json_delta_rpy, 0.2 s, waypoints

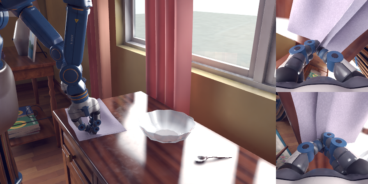R 117 -492 32, 14 -16 -98, 62 -76 21, 0, tips 0 -4 114, 17 6 119, -17 9 119. L 329 -342 49, 13 -16 -98, -93 32 -18, 0, tips 0 -1 112, 18 -12 116, -15 -33 116. Camera -658 -856 483, 91 22 -35, 23 -97 0

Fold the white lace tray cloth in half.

{"right": {"position": {"x": -1.0, "y": -0.3, "z": -0.2}, "rotation": {"roll": 0.0, "pitch": 0.1, "yaw": 0.0}, "thumb": {"thumb_x": 0.0, "thumb_y": 4.4, "thumb_z": -2.8}, "index": {"index_x": -1.7, "index_y": -4.4, "index_z": -2.5}, "middle": {"middle_x": 1.9, "middle_y": -5.4, "middle_z": -3.6}}, "left": {"position": {"x": -0.6, "y": -0.4, "z": -12.0}, "rotation": {"roll": -0.5, "pitch": 0.1, "yaw": 2.6}, "thumb": {"thumb_x": 0.0, "thumb_y": -2.0, "thumb_z": -1.4}, "index": {"index_x": -2.5, "index_y": 3.5, "index_z": -1.9}, "middle": {"middle_x": 0.0, "middle_y": -0.1, "middle_z": -0.1}}}
